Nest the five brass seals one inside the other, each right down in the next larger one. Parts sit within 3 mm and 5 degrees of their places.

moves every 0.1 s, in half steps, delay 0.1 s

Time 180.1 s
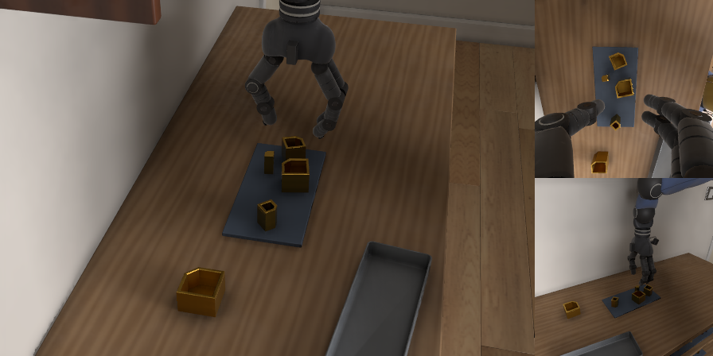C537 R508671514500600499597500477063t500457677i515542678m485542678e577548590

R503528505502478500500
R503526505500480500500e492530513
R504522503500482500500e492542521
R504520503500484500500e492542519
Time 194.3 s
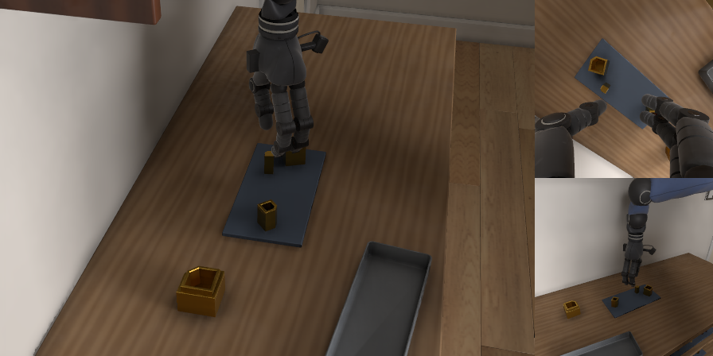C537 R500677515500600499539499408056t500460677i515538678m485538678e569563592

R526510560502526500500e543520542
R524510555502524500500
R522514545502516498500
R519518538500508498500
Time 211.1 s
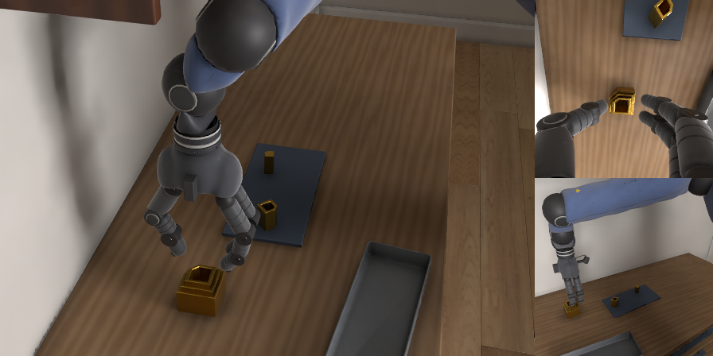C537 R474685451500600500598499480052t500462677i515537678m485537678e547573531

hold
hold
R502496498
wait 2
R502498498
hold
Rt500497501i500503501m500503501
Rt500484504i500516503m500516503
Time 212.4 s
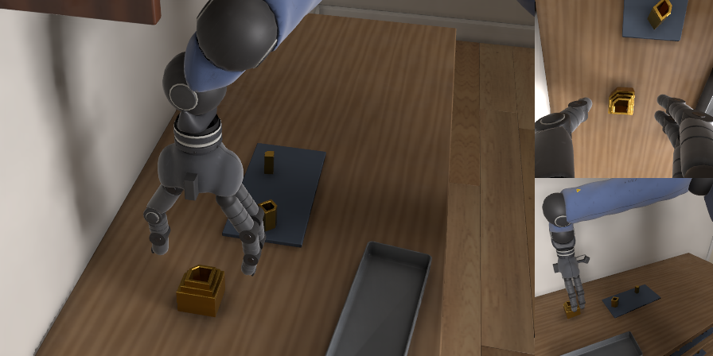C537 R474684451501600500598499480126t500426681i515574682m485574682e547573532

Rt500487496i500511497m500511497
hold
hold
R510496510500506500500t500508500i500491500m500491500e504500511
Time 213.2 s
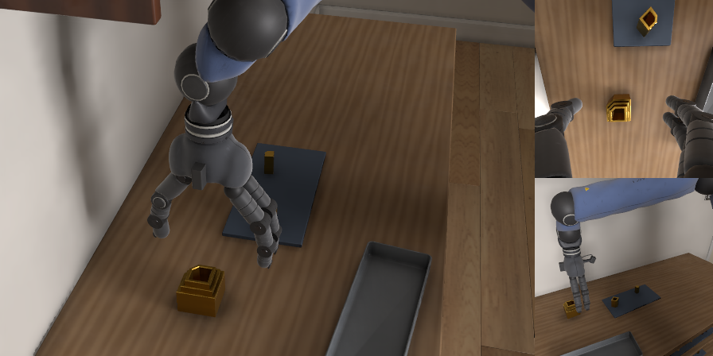C537 R478683457500600500595500469136t500420677i515578679m485578679e549572537

R534492547500530500500t500507500i500489500m500489500
R535492551500532498500t500507500i500489500m500489500e525504553
R535494553500534498500t500507500i500489500m500489500
R537496555500534500500t500507500i500489500m500489500
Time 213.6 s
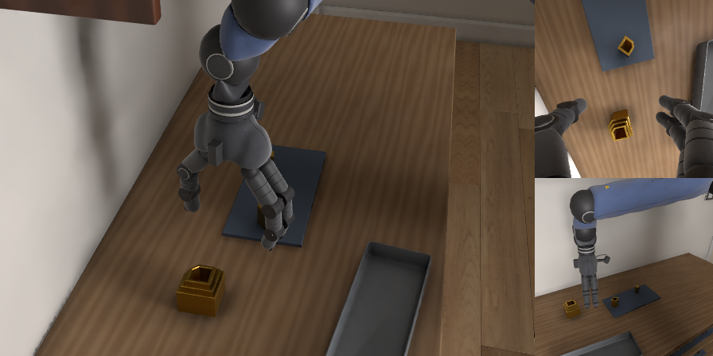C537 R485683468500600499585499448114t500429677i515565678m485565678e554573549

R536496557502534500500t500507500i500489500m500489500e530508556
R535498555502534498500t500508500i500489500m500489500e540486540
R531500550500532498500t500509500i500489500m500488500e541482534
R528502546500528500500t500509500i500488500m500488500
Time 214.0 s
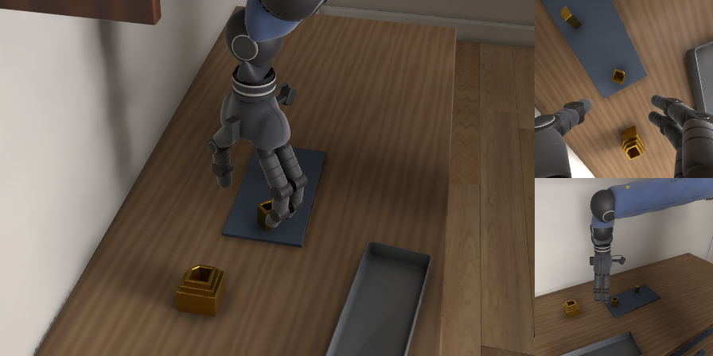C537 R492683480500600500570500428093t500437677i515552678m485552678e562573560

R525508541500526500500t500509500i500488500m500488500
R519512530500522498500t500509500i500488500m500488500
R513514521502516498500t500509500i500495500m500495500
R507510507502510500500t500511500i500494500m500495500
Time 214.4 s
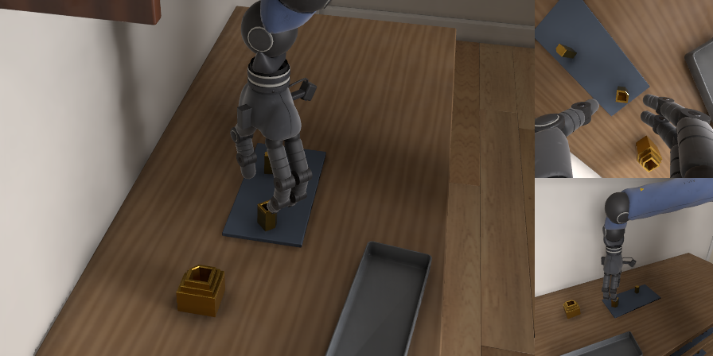C537 R496685488500600499556499417068t500448677i515539678m485538678e568574569

Rt500512500i500496500m500496500
R504498499t500512500
Rt500502499i500496499m500496499
Rt500507498i500492498m500493498
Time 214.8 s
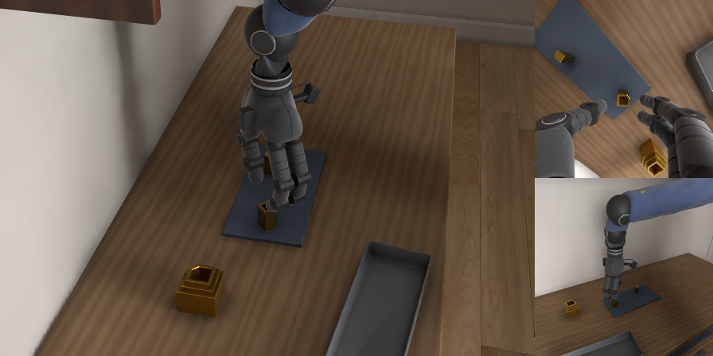C537 R497686489500600500553500415051t500461677i515535678m485534678e568575570

Rt500503499i500498499m500498499
Rt500509499i500496499m500496499
R501498496t500501501i500504501m500504501
hold
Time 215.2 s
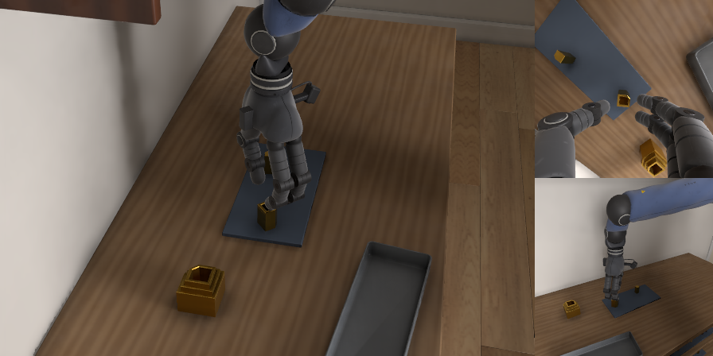C537 R497686489500600500553500415041t500467676i515530677m485530677e568575570

hold
hold
hold
R500498498500506500500
R500500498500514500500
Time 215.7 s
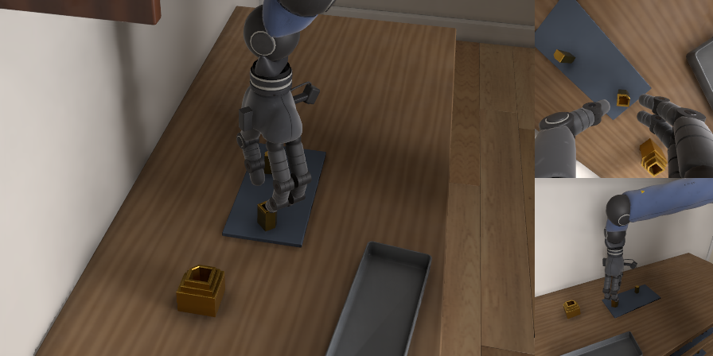C537 R497686489500600500553500415046t500465677i515534678m485534678e568575570

R500502498500518500500e496504501
R502502498500522500500
R502500498500524500500
R502502498500526500500
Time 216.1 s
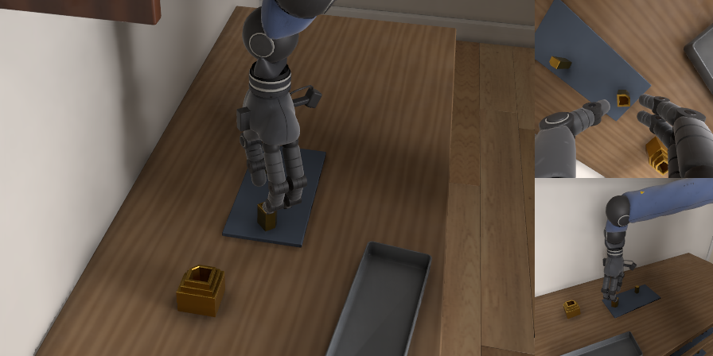C537 R497687489500600500542500409046t500465677i515534678m485534678e567575570

R500504498500530500500
R500504498500532500500
R502504498500534500500
R502504498500534500500e495510503
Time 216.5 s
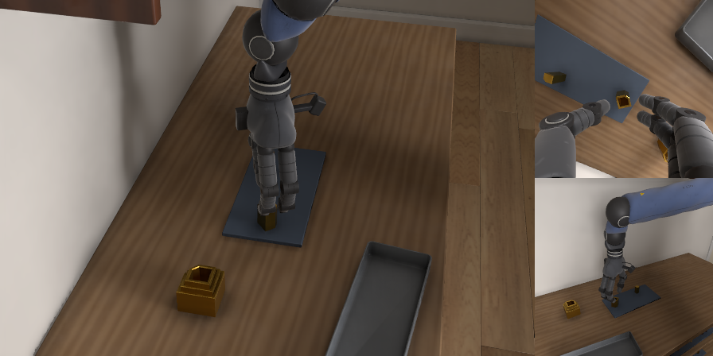C537 R497688489500600499521499402046t500465677i515534678m485534678e566578571

R502506498500536500500
R502504498500538500500
R502504498500538500500
R500506498502538500500
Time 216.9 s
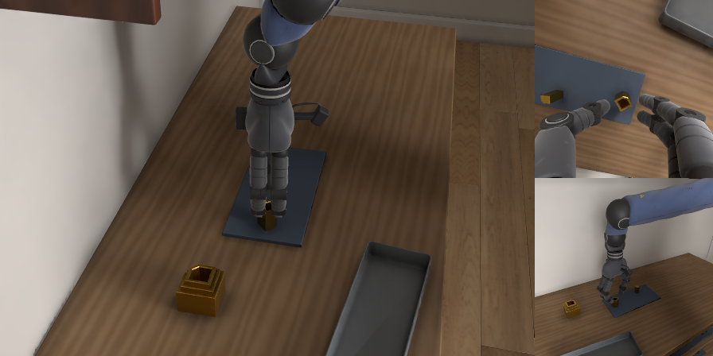C537 R497690489500600499495499400046t500465677i515534678m485534678e565580572

R500506498502538500500e497500495
R501506496500538500500e506480487
R502504498500540500500
R502504498500538500500e500504502
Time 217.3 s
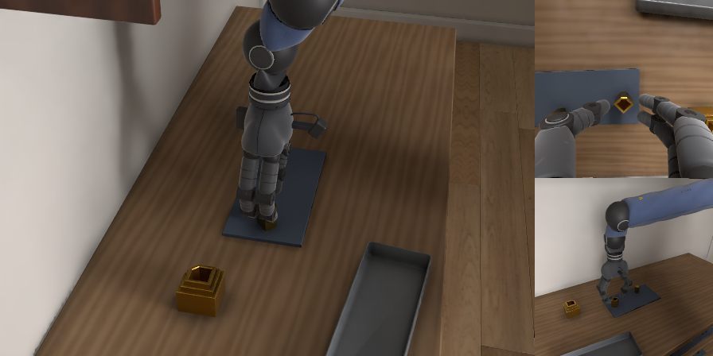C537 R497692489500600500466500406046t500465677i515534678m485534678e565579570

R500506500500536500500
R500504498500536500500
R502504498500534500500
R502506498500532500500
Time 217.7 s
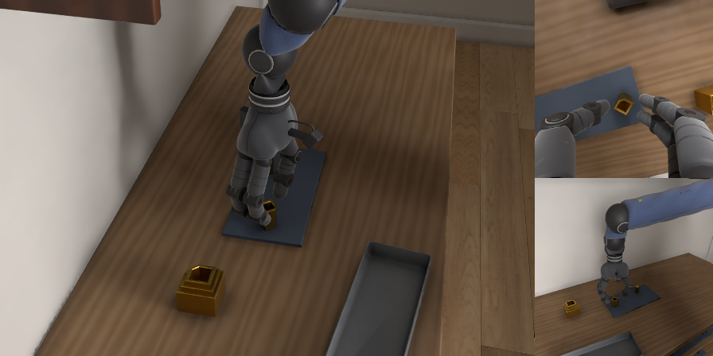C537 R497693489500600500442500419046t500465677i515534678m485534678e564580571

R502504498500530500500e495510505
R500502498500528500500
R500502498500524500500
R502502498500522500500
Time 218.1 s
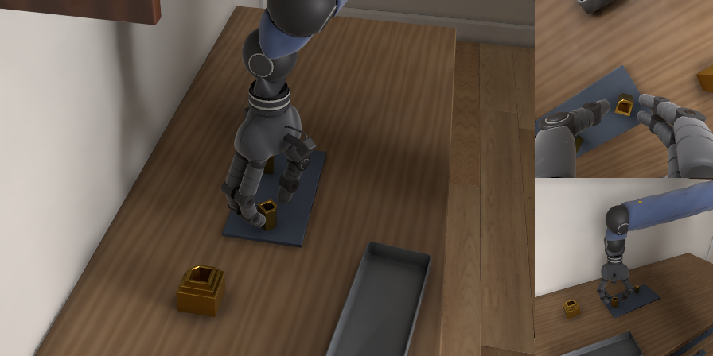C537 R497695489500600500425500434046t500465677i515534678m485534678e564582571

R502502498500520502500
R502500498500516502500
R502500498500508500500
hold
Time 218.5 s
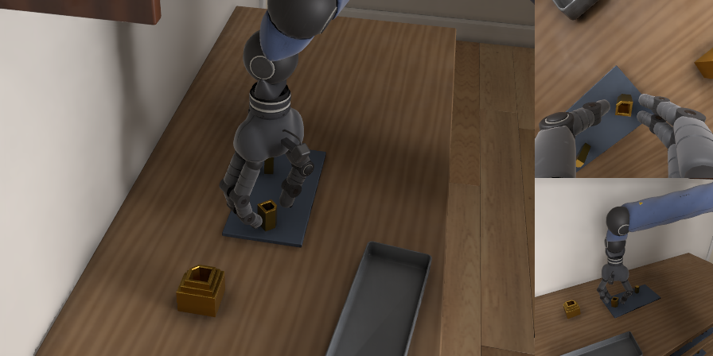C537 R497696489500600499416500446046t500465677i515534678m485534678e563584573

hold
hold
Rt500505500i500495500m500495500
hold
Rt500505500i500495500
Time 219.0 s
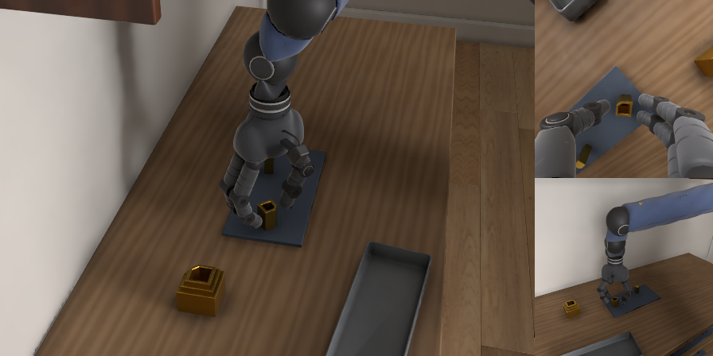C537 R497696489500600499415500447042t500467677i515532678m485532678e563584573

Rt500505500i500495500m500495500
Rt500505500i500495500m500495500
Rt500505500i500495500
Rt500505500i500495500m500495500
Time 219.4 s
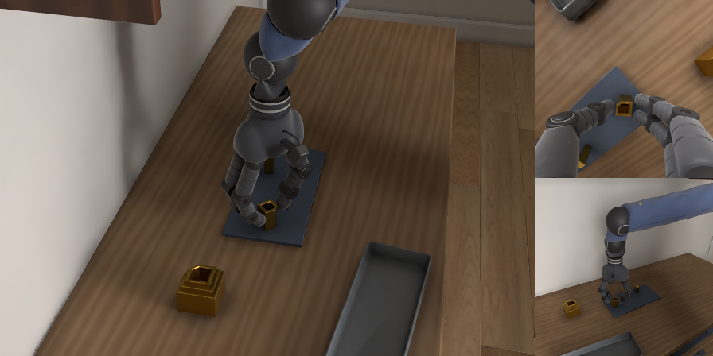C537 R497696489500600499415500447030t500474676i515526678m485526678e563584573

Rt500505500i500495500m500495500
Rt500505500i500495500
Rt500499500i500500499m500495500
Rt500503499i500498499m500498499
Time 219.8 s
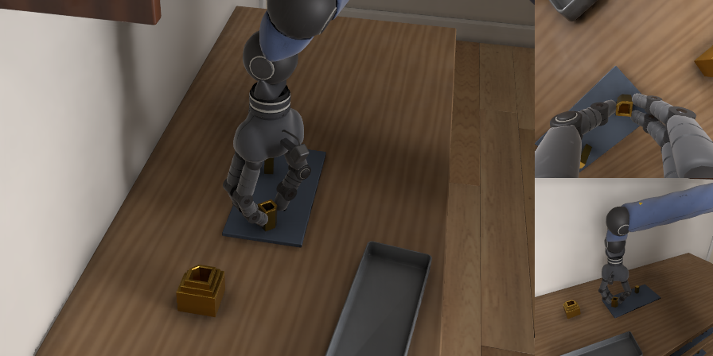C537 R497696489500600499415500447023t500477677i515522679m485522678e563584573

Rt500508497i500494498m500495498
Rt500513495i500491497m500493497
Rm500492497
Rt500512496i500491498
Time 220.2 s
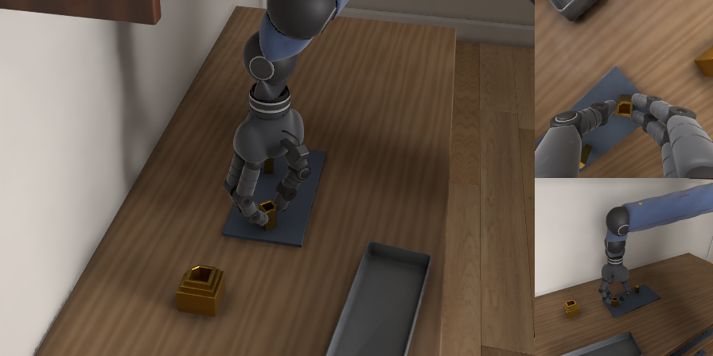C537 R497696489500600499415500447021t500478676i515522678m485521678e563584573

R500494498
R500490498
R501486496i500491497
R503482496e503490494
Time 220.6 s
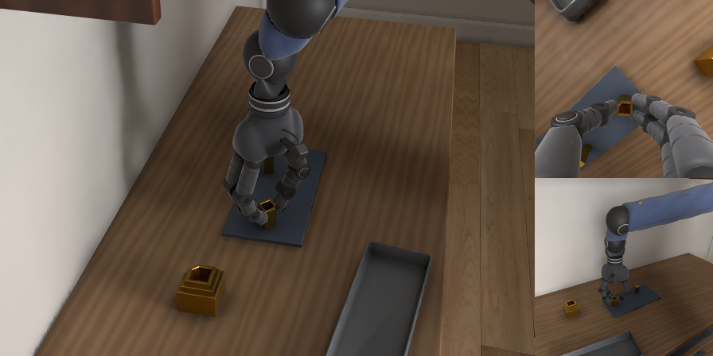C537 R497695489500600499415500447021t500478676i515522678m485521678e563584573

R501482496502496500500
R501480496500490500500
R499482494500482500500
R499482494500478500500
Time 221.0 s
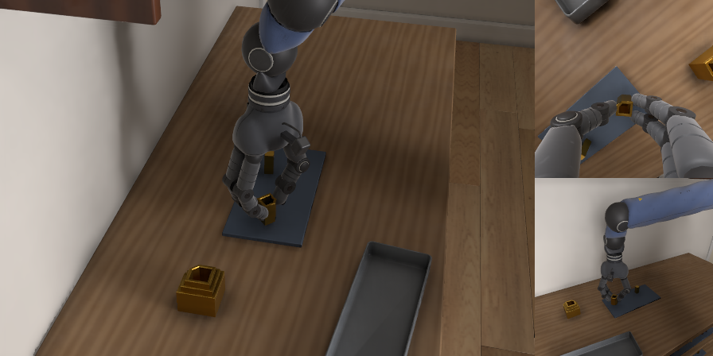C537 R497692489500600500418500443021t500478676i515522678m485521678e564581571

R498482491500476500500
R498480489500474500500
R496480487500472500500
R494480487500472500500e499486484
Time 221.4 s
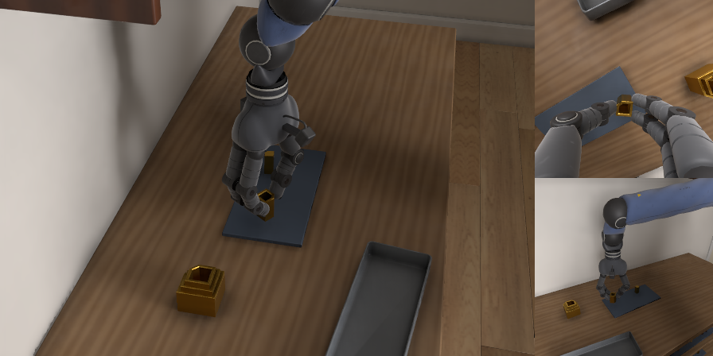C537 R496688487500600499430500428021t500478676i515522678m485521678e564579570

R493482484500470500500
R493482482500470500500
R491484480500468500500
R489484480500466502500
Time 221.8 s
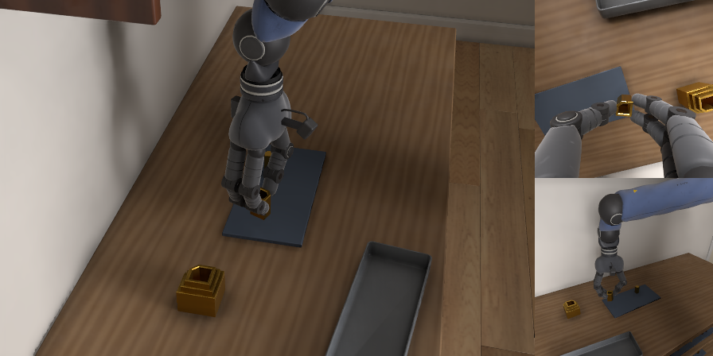C537 R494685484501600499448500415021t500478676i515522678m485521678e564576566

R489486480500466502500e494486477
R490486478500466500500
R490486476500466500500
R490490478500464502500
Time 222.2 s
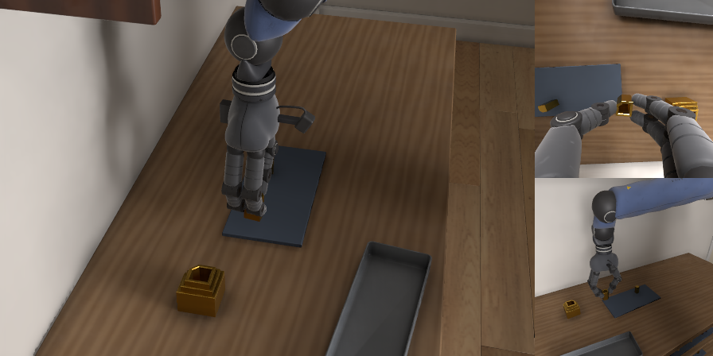C537 R491683480501600499471500404021t500478676i515522678m485521678e563573561

R488490477500464502500
R488490475500462500500
R489490474500462500500e490488468
R489492474500462500500
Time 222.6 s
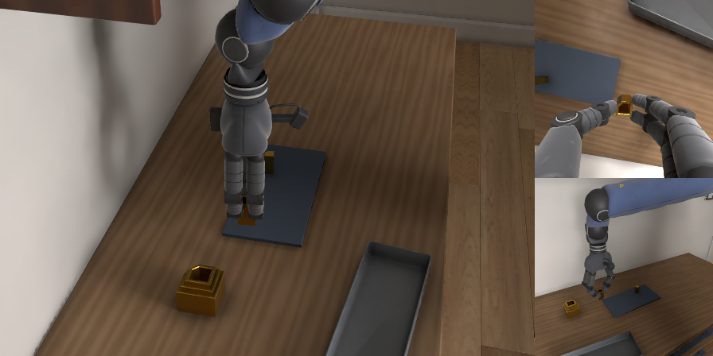C537 R488682475501600499499499400021t500478676i515522678m485521678e561571556

R488492475500462502500
R488494475500464502500
R488494475500464502500
R487494473500462500500e490490466
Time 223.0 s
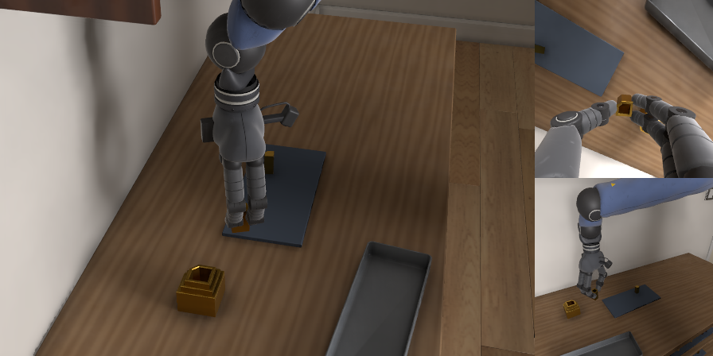C537 R485681470500600499526499404021t500478676i515522678m485521678e559568550

R487494473500462500500
R489494474500462500500
R488496475500464502500
R488496477500466502500
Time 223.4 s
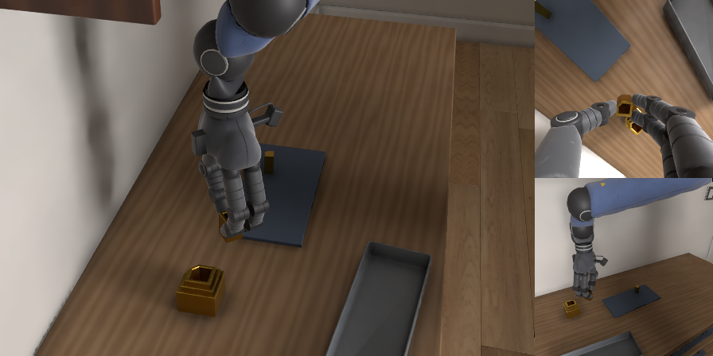C537 R482680464501600499553499415021t500478676i515522678m485521678e558566543

R488496475500464500500
R488496475500464500500e492492466
R490498478500468502500
R490498478500468502500
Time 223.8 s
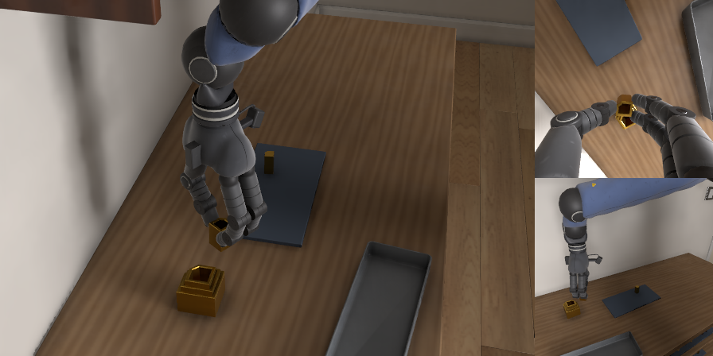C537 R479680460501600500573499431021t500478676i515522678m485521678e556564536

R490496478500468502500
R489496480500470500500
R491498482500472500500
R491500482500472500500
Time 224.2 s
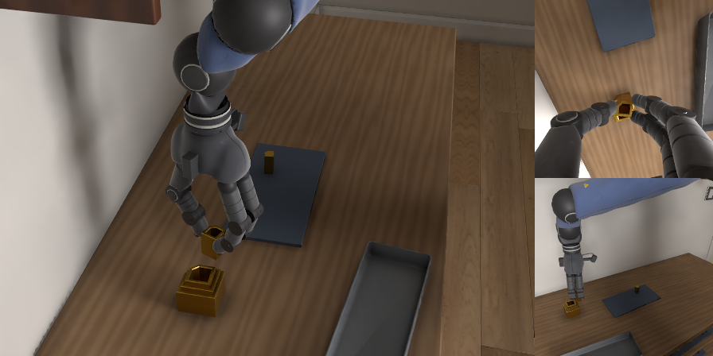C537 R477681456501600499587499450021t500478676i515522678m485521678e555563531

R493500482500474502500e495494473
R493498480500476502500
R495498483500476502500
R493500484500478500500
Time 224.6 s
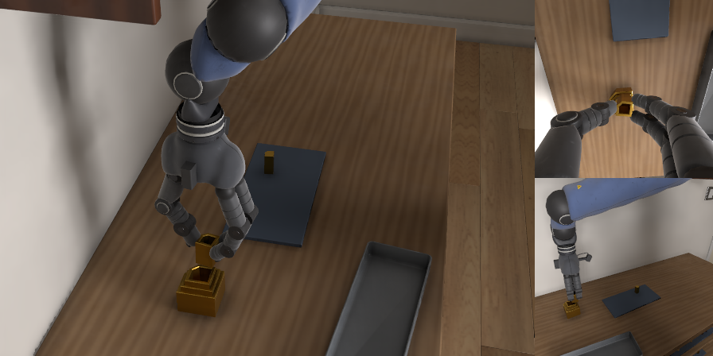C537 R475681452500600499595499468021t500478676i515522678m485521678e555561526

R492500486500482500500
R496500487500486500500
R498500487500490500500
R496500489
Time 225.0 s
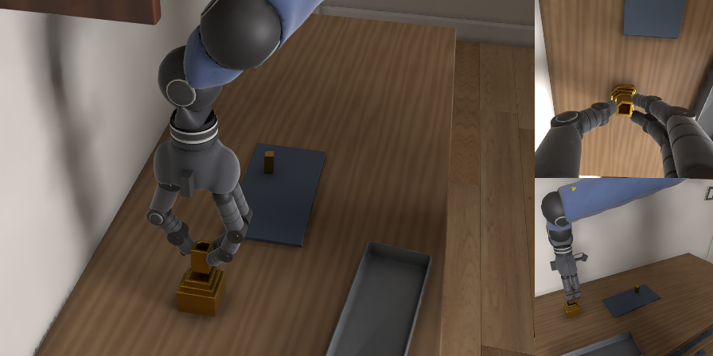C537 R473682450501600500598499480021t500478676i515522678m485521678e554561522

R498500491
hold
hold
hold
R501498496
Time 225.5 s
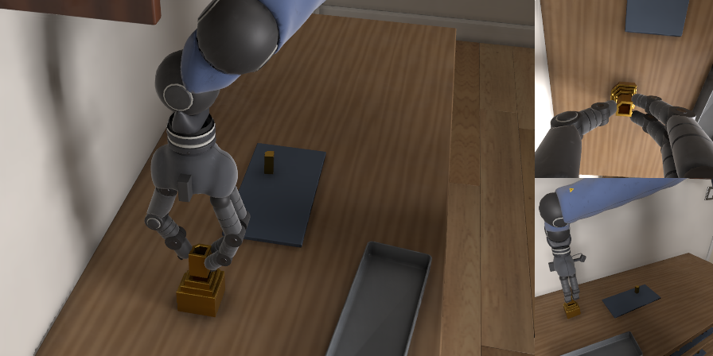C537 R473682449501600500598499481021t500478676i515522678m485521678e553561521

R499500496500498500500
R498500498
R498500498
R500502498
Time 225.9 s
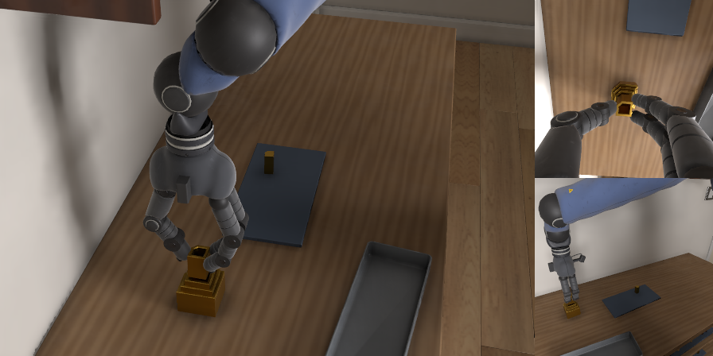C537 R472683448501600499598499482021t500478676i515522678m485521678e553562520

R502502498
R502502498
R502502498
R503502496
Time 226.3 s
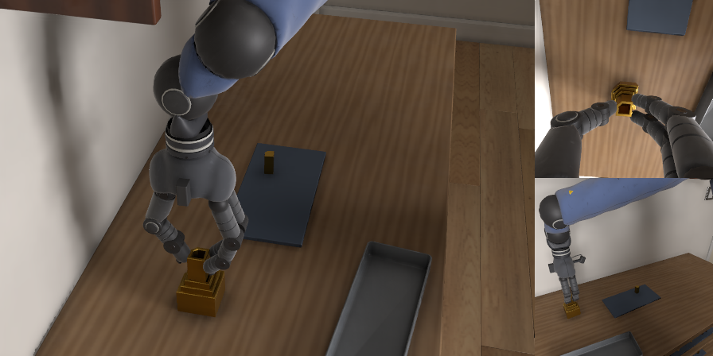C537 R472684448501600499598499482021t500478676i515522678m485521678e552562520

R501504496
R500506498
R502494498
hold
